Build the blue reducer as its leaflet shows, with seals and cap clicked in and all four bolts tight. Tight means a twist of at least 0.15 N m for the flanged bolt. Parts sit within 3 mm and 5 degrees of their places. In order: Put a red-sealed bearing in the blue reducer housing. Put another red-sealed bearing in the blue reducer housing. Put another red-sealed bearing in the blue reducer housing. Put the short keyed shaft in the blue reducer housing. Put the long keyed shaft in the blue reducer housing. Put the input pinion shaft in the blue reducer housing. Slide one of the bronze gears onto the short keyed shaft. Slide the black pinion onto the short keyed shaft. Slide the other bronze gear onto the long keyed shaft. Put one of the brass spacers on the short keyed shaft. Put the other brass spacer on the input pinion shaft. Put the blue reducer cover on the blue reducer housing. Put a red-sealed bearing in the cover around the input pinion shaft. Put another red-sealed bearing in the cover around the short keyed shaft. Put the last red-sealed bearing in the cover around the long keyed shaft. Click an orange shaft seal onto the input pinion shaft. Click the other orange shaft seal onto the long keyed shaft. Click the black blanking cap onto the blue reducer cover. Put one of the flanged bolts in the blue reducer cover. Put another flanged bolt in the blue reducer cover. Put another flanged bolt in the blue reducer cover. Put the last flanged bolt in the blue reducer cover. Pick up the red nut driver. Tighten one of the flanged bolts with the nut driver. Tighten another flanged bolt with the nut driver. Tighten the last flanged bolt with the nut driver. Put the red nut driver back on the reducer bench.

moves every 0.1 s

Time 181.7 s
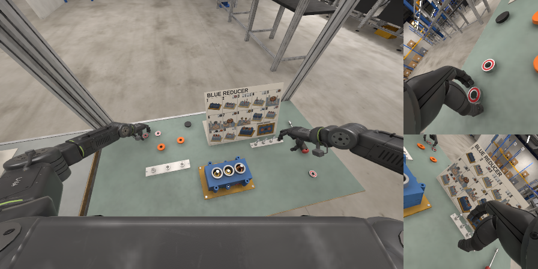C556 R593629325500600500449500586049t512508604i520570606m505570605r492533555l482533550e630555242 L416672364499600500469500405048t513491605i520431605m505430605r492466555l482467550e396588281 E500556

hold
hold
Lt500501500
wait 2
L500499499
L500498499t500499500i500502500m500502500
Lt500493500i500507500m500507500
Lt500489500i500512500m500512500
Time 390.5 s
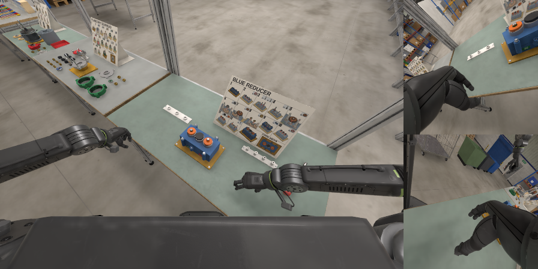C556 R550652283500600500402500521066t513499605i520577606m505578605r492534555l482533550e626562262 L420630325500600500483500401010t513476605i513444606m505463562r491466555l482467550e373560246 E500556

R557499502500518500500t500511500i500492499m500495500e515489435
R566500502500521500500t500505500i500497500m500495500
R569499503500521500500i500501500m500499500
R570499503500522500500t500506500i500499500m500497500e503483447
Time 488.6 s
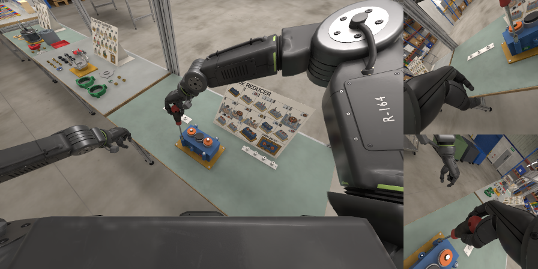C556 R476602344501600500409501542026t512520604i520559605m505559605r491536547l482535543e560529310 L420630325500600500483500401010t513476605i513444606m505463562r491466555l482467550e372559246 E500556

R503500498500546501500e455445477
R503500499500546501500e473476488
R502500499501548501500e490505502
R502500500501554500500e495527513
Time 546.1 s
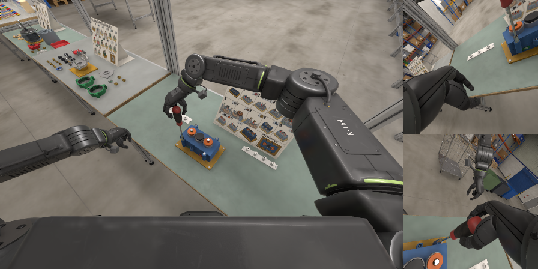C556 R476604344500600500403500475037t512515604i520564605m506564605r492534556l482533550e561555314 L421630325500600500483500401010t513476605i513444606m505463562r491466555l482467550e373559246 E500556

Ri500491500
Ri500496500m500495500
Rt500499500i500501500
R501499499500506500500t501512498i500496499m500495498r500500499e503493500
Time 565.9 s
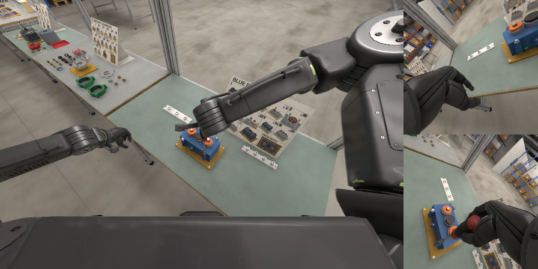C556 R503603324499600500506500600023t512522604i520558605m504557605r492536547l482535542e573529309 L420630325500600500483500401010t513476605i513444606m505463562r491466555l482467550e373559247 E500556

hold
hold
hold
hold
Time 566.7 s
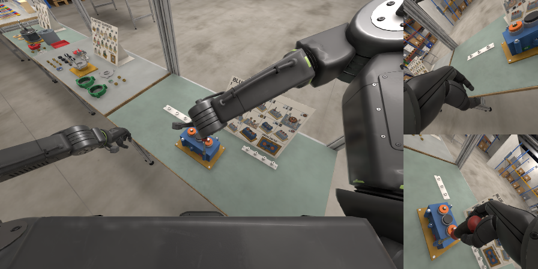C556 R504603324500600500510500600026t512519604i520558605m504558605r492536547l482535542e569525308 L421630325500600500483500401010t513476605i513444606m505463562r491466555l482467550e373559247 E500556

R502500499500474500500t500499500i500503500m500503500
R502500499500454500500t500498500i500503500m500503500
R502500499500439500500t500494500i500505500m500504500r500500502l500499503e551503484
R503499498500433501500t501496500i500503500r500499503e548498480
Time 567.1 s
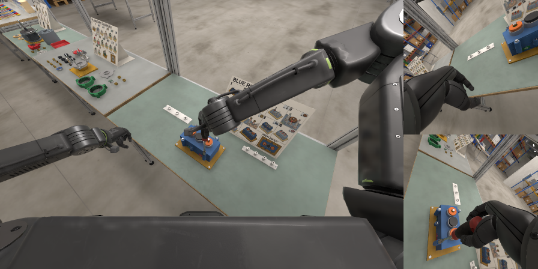C556 R504603324501600499470501595033t512517604i520563605m504562605r492536547l482535543e579524305 L421630325500600500483500401010t513476605i513444606m505463562r491466555l482467550e373559247 E500556

R503499498500433501500i500501500m501502500r500498506l501498505
R502499497500435502500m501501500l500499503e510473482
R500498499500443502500r500500503e493469487
R499496502501454503500r500500502l500500501e499489495
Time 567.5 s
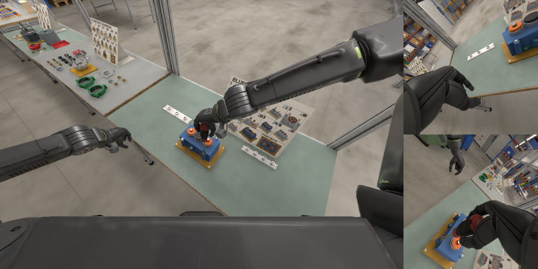C556 R504604322502600498413503550037t513515604i520564605m505564605r492534553l482533547e584518299 L420630325500600500483500401010t513476605i513444606m505463562r491466555l482467550e372559247 E500556

R498495504502463503500r500500502l501500501e516525504
R499497503501466503500l501500502e528551509
R502499500500461502500r500500501
R503500499500450501500
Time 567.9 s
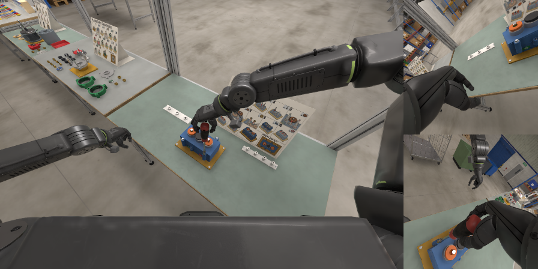C556 R504603324501600500401501511037t513515604i520564605m505564605r492534555l482533549e591529301 L421630325500600500483500401010t513476605i513444606m505463562r491466555l482467550e373559247 E500556

R502499498500439501500
R500499498500433501500e477543520
R499499498499430502500e461526522
R499499498499429501500e449509522
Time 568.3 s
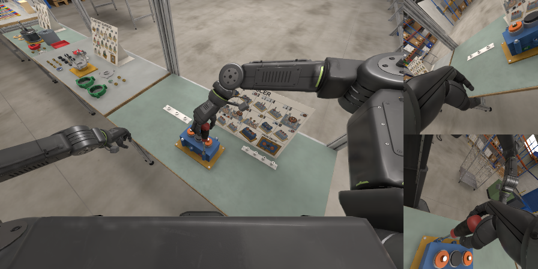C556 R504603324501600501417501444037t513515604i520564605m505564605r492534555l482533550e586544307 L420630325500600500483500401010t513476605i513444606m505463562r491466555l482467550e372559247 E500556

R499499498499438501500t500505500i500495500m500495500e447492518
R500499498500457501500
R501499499500476500500i500495500m500495500e473486506
R502499499501487499500t500504500i500495500m500495500
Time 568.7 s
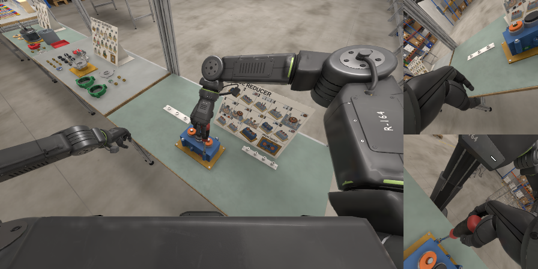C556 R504603324499600499460499408028t513519604i520559605m505559605r492534555l482533550e574542311 L421630325500600500483500401010t513476605i513444606m505463562r491466555l482467550e373559247 E500556

R502499499501503499500t500501500e497489499
R502500499501529499500t500508498i499497499m500497499e520493493
R502500499500552499500t501517495i499494498m500494497r500500498l500500498
R502500499500566500500t502525492i499490497m499491496e545485481
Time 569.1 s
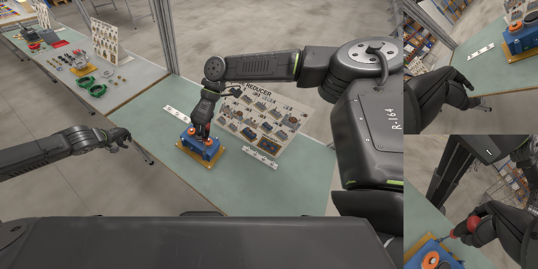C556 R504603324500600500441501419024t512520604i520557605m505557605r492534555l482533549e577539309 L421630325500600500483500401010t513476605i513444606m505463562r491466555l482467550e373559247 E500556

R502499499500572501500t503525492i499488497m499489496r500500497
R502499499500574501500t504525491i498487496m499488495l501500498
R501499498500569502500i498486496m500487495r500500498
R500498498500556502500r500500498l501500498e493445481
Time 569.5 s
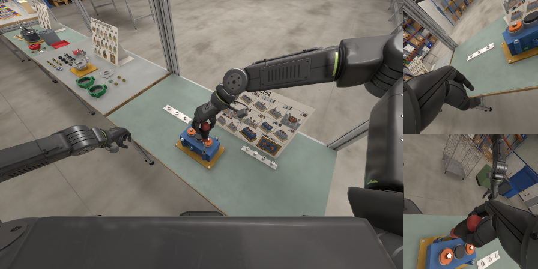C556 R504603324502600500401502486022t512522604i520557605m504556605r492534552l483533547e587528303 L420630325500600500483500401010t513476605i513444606m505463562r491466555l482467550e372559247 E500556

R499498497500543502500
R500499499500534502500m500488496r500500498l500500498
R502498499500525501500e451445483
R503498499500515501500t504523492i497486496r500500498
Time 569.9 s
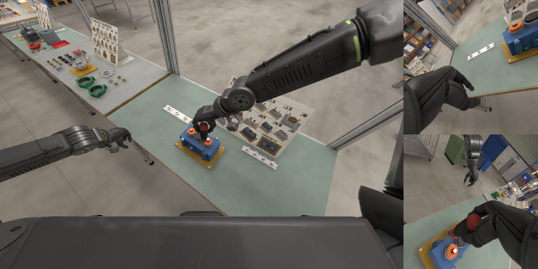C556 R503603324500600500404500529022t512522604i521557605m505556605r492534550l483533544e576509297 L420630325500600500483500401010t513476605i513444606m505463562r491466555l482467550e373559247 E500556

hold
Rt503521493i497487496m500489496r499501499l500501499
hold
Rt502519494i498488496m500491496r500501499
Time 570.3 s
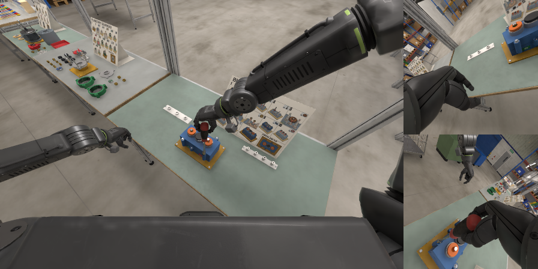C556 R504603324499600500406499535023t513522604i520558605m505556605r491534548l482534543e572505295 L421630325500600500483500401010t513476605i513444606m505463562r491466555l482467550e373559247 E500556

Rr500501499l500501499
Ri498489497
Rr500501499
R500499498t503521493i498488496
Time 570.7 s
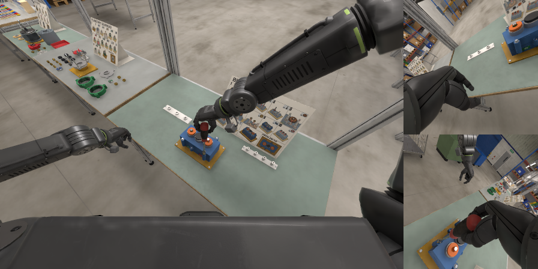C556 R504603324499600500406500535023t513522604i520558605m505556605r492536547l482535543e572504295 L420630325500600500483500401010t513476605i513444606m505463562r491466555l482467550e373559247 E500556

hold
Rt503522492i498487496m499489496
Rt503524492i498486496
Rt503524491m500489495
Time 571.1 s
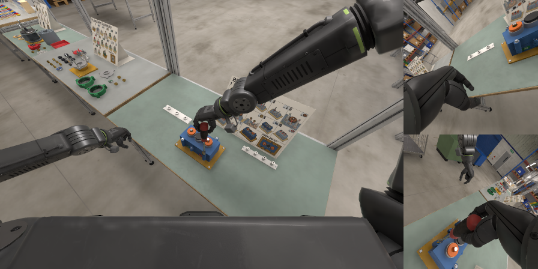C556 R504603324499600500406499535022t513522604i520558605m504556605r492536547l482535543e571504295 L420630325500600500483500401010t513476605i513444606m505463562r491466555l482467550e373559247 E500556

R501499498
hold
Rt502523492m500489496e501501501
Re506505502
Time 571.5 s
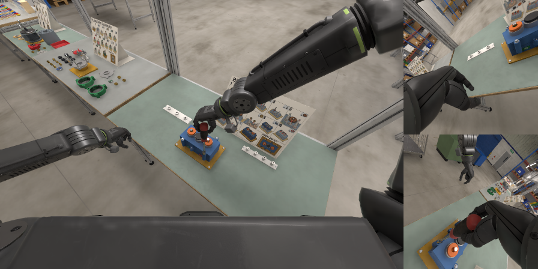C556 R504603324499600500406499535022t513522604i520558605m505556605r492536547l482535543e571504295 L420630325500600500483500401010t513476605i513444606m505463562r491466555l482467550e373559247 E500556

Re517514505
R501500498t502522493i498487496m500490496e531527509
R501500498e542540512
Rt502520493e546550512
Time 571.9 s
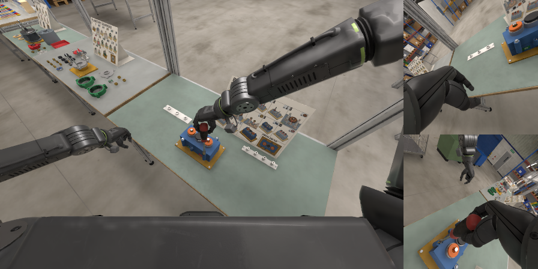C556 R503603323500600499406500535023t513522604i520558605m505556605r492536547l482535543e579511297 L421630325500600500483500401010t513476605i513444606m505463562r491466555l482467550e373559247 E500556

Re541553510
R502499500e528540506
Rt502522493e515523503
Rt502523492i499486496m500489496
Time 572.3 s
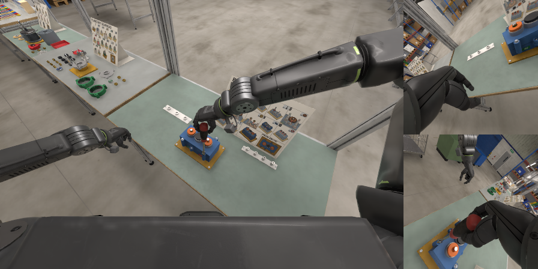C556 R503603324499600500406499535023t513522604i520558605m505556605r492536547l482535543e589524299 L420630325500600500483500401010t513476605i513444606m505463562r491466555l482467550e372559247 E500556

hold
hold
hold
R502500497500517499500e503511502
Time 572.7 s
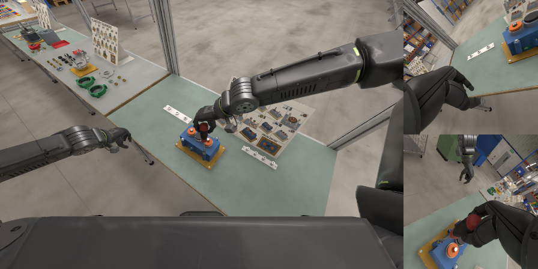C556 R504603324499600500407500536022t513522604i521557605m506556605r492536547l482535543e590525300 L420630325500600500483500401010t513476605i513444606m505463562r491466555l482467550e373559247 E500556

R501500497500534498500t502521493i498488496m499490496
R501499498501549499500
R500499500502556500500
R500499501502560501500e472510517
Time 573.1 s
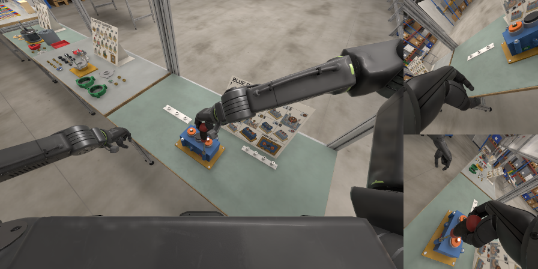C556 R504603323501600499437502577022t512522604i521557605m505556605r492536547l482535543e589530302 L420630325500600500483500401010t513476605i513444606m505463562r491466555l482467550e372559247 E500556

R499499501502561501500e457496518
R500498500502548501500t504522493e458488513
R500498499502529500500
hold
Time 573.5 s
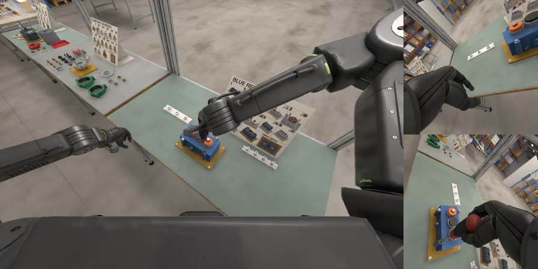C556 R504603324500600500479500598022t512522604i521557605m505556605r492536547l482535543e579528306 L420630325500600500483500401010t513476605i513444606m505463562r491466555l482467550e373559247 E500556

hold
hold
hold
R502499499500498500500t503515496i498492498m500494498
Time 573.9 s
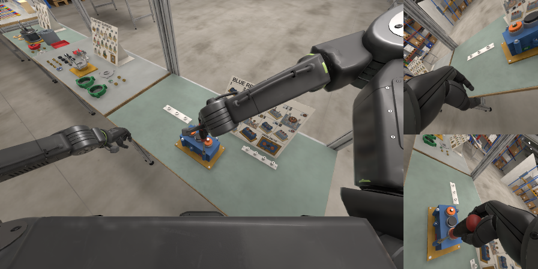C556 R503603324500600500483500598022t512522604i521557605m505556605r492536547l482535543e577528307 L420630325500600500483500401010t513476605i513444606m505463562r491466555l482467550e372559247 E500556

R502500500500496500500t501503500i500498500m500498500
R503500499500495500500t500499500i500501500m500501500
R503500499500491500500t500499500i500501500m500501500
R502500499500474500500t500499500i500502500m500502500
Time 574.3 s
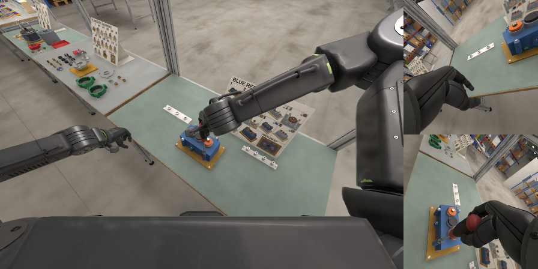C556 R504603324500600500475500597026t512519604i521559605m505557605r492536547l482535543e579528306 L420630325500600500483500401010t513476605i513444606m505463562r491466555l482467550e373559247 E500556

R501500499500455500500t500498500i500502500m500503500e532499486
R502500499499440500500t500494500i500506500m500506500r500500501l500500501
R503500498499434500500t500495500r500497503l500499504e522482482
R502499499500439502500t500497500i499502500r500498505
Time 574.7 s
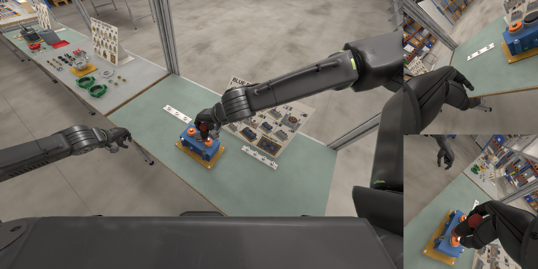C556 R504604323503600498422503563037t512514604i521565605m505563605r492534549l482534545e588526301 L420630325500600500483500401010t513476605i513444606m505463562r491466555l482467550e372559247 E500556

R500497501501447503500r500499503e504489493
R498496502501454503500m501501500r500500502l501498503e513520501
R498497502500451502500r500500502l501499503e519552508
R500498500499443502500
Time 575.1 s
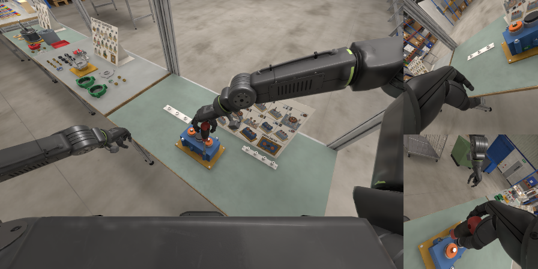C556 R504603324503600500401503512037t512514604i520564605m506564605r492533553l482532549e591529301 L420630325500600500483500401010t513476605i513444606m505463562r491466555l482467550e373559247 E500556

R503499499499435502500r500500502
R502499497499431502500r500500502l500500501e480546519
R500498497499429502500
R499498497498429502500r500500501e452511522
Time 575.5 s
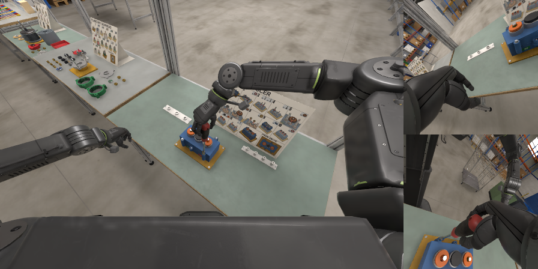C556 R504603324501600501414502448037t512514604i520564605m506564605r492533555l482533550e587546306 L420630325500600500483500401010t513476605i513444606m505463562r491466555l482467550e372559247 E500556

R499498497498445501500
R499499498499466500500e471504511
Rt500502500i500498500m500498500e487511505
R502500499501494500500t500505500i500495500m500495500
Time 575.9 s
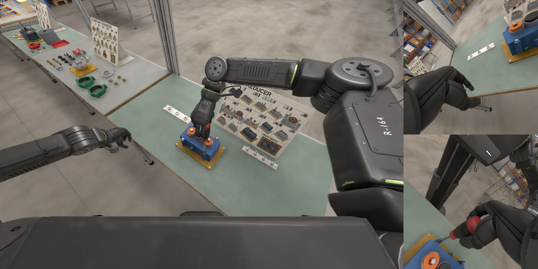C556 R504603324500600500449500414035t512515604i520563605m506563605r492533555l482533550e578548310 L421630325500600500483500401010t513476605i513444606m505463562r491466555l482467550e373558247 E500556

R503500499501496500500i500495500m500495500
R502500499500495500500t500505500i500495500m500495500
Rt500499500i500500499m500495500e493494502
R500500499500514499500t501508498i499496499m499497499
